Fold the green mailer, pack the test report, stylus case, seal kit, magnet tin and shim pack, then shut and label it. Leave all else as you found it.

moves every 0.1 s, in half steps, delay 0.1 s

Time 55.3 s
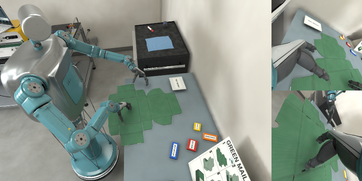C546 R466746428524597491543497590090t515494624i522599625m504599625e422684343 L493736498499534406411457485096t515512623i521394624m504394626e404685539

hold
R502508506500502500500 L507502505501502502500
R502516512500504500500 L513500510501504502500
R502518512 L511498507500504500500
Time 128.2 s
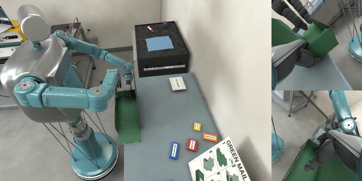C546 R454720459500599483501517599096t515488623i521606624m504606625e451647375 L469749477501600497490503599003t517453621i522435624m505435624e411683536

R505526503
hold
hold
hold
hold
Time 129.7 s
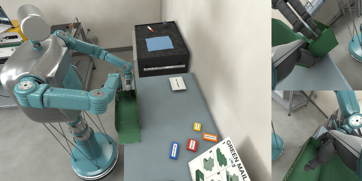C546 R455727459500599484502516599096t515488623i521606624m504606625e450653376 L469749477501600497490503599003t517453621i522435624m505435624e411683536

R506512500 Lt500490496i499509498m500506499
R504514499 Lt500491496
R503514497 Li499508498m500505499
R503512497 Lt500492497
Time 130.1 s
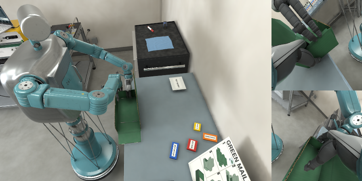C546 R455728459501599485502515599096t515488623i521606624m504607624e449653376 L469749477501600497490503599004t517454622i522436624m505435624e411683536

R503514497m500498501 Li499507499
hold
Rm500498502 Lt500492497
hold
Li499506499
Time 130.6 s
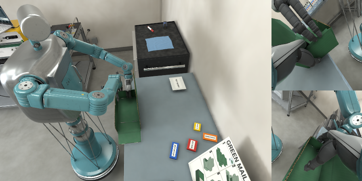C546 R455728459501599486502514599096t515488623i521606624m504607625e449654376 L469749477501600498490503599004t516455622i522436624m505436624e411683535

hold
hold
hold
hold
hold
hold
hold
hold
Rm499498502
hold
hold
hold
Rm500498501
hold
Rm500498500
hold
hold
hold
hold
hold
hold
hold
hold
Rm499498502
hold
hold
hold
hold
Rm500498501
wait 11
Rm500498500
hold
hold
hold
hold
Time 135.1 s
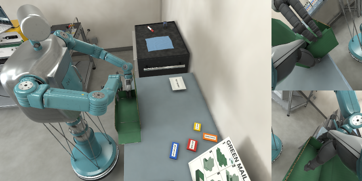C546 R455728459501599486502514599096t515487623i521606624m504607624e449654376 L469749477501600498490503599004t516455622i522436624m505436624e411683535

Ri500500501m500498502
hold
R503508497
R503498495
R503492495m499497501
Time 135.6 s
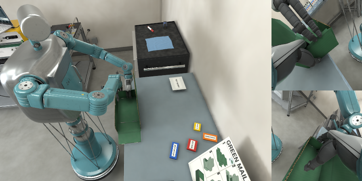C546 R455728459501599485502515599096t515487623i521606624m504608626e449654375 L469749477501600497490503599004t516455622i522436624m505436624e411683535

R505490493
R505494493
R506502498m500498500
R504508502m501501499
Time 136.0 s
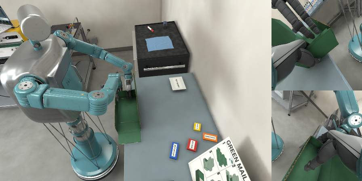C546 R455726457501599484502516599096t515487623i521606624m503604626e450652375 L469749477501600498490503599004t516455622i522436624m505436624e411683535

R501512502m501502499
R503514500
R503514500
R504516499
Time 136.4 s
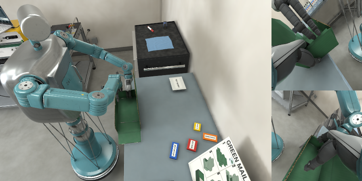C546 R455728457500599484502516599096t515488623i521605624m504605625e449653375 L469749477501600498490502599004t516455622i522436624m505436624e411683535

R504518499i500501500m500502500
R503520497
hold
Rm499503500
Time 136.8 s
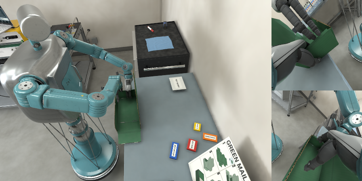C546 R455728457501599486502514599096t515488623i521605624m504605625e449654374 L469749477501600498490502599004t516455622i522436624m505436624e411683535

R503518500
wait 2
Ri500502499
Rm499504499
hold
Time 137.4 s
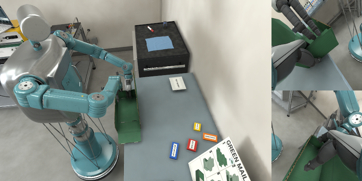C546 R455729457501599487502513599096t515488623i521605624m504605626e449654373 L469749477501600498490502599004t516455622i522436624m505436624e411683535

Rm500505499
Ri500503499
Rm500506500
hold
hold
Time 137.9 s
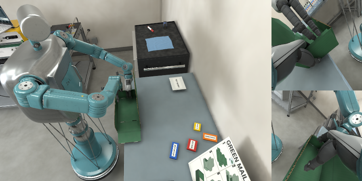C546 R455729457500599487502513599096t515488623i521607624m504606625e449655373 L469749477501600498490502599004t516456622i522437624m505436624e411683535

hold
hold
Ri499499500
hold
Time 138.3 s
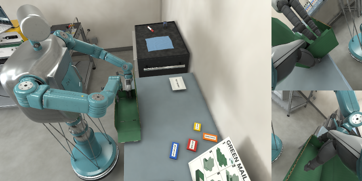C546 R455729457501599487502513599096t515487623i521608623m504607626e449655373 L469749477501600497490503599005t516456622i522437624m505436624e411683535

Ri499499500
Ri499500500
Rm500506498
hold
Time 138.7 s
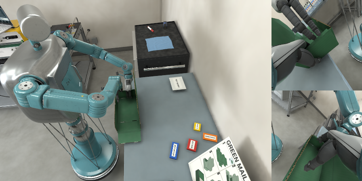C546 R455729457501599487502513599096t515487622i521606624m504605626e449655373 L469749477501600498490502599004t516456622i522437624m505436624e411683535

hold
hold
Ri500499500
hold
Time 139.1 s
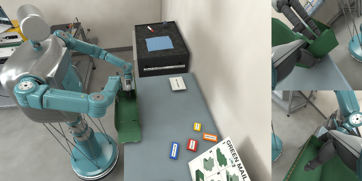C546 R455729457500599487502513599096t515487623i521607624m504606625e449655373 L469749477501600498490503599005t516456622i522437624m505436624e411683535

Ri500499500
Ri500499500m500506499
hold
hold
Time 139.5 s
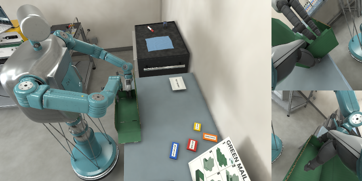C546 R455729457500599487502513599096t515488623i521605624m504605625e449655373 L469749477501600498490502599004t516456622i522437624m505436624e411683535

R503498500m500507499e505484512
R494480500 Lt500493497i499505499m500503500
R461474497i500501499
R427482488m501500500 Lt500494498i499504500
